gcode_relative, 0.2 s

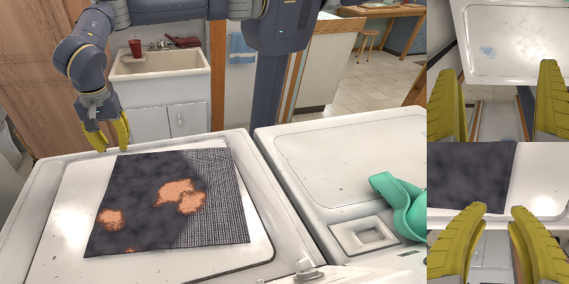R 337 -784 84, 0 1 -100, -30 -95 -1, 36. L 710 174 286, 0 0 -100, -8 -100 0, 110. Camera 901 -733 497, -70 32 -63, 42 91 -1

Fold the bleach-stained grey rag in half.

T1 G91 G1 X-1.7 Y-1.2 Z0.5 A-0.4 B0.1 C-0.1 S34.7
